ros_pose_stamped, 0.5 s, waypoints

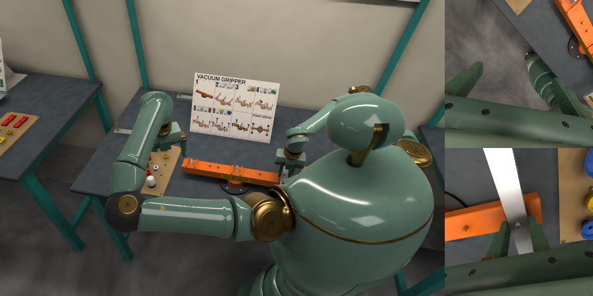R 329 -62 106, -2 4 -100, -56 -83 -3, 30. L 388 400 340, 0 0 -100, 0 -100 0, 110. Base. Camera -230 487 1019, 63 -29 -72, -39 -92 3
right_pose: {position: {x: 0.3292, y: -0.0623, z: 0.1062}, orientation: {x: -0.956, y: 0.291, z: 0.014, w: 0.019}}
right_gripper: {position: 0.0300}
left_pose: {position: {x: 0.3879, y: 0.4002, z: 0.3398}, orientation: {x: -1.000, y: -0.001, z: 0.001, w: 0.000}}
left_gripper: {position: 0.1100}
base: {forward: 0.0000, left: 0.0000, turn_left: 0.000}

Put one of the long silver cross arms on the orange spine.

right_pose: {position: {x: 0.3288, y: -0.0627, z: 0.0980}, orientation: {x: -0.956, y: 0.291, z: 0.014, w: 0.017}}
right_gripper: {position: 0.0181}
left_pose: {position: {x: 0.3881, y: 0.3998, z: 0.3391}, orientation: {x: -1.000, y: -0.001, z: 0.001, w: 0.000}}
base: {forward: -0.0001, left: -0.0004, turn_left: 0.000}
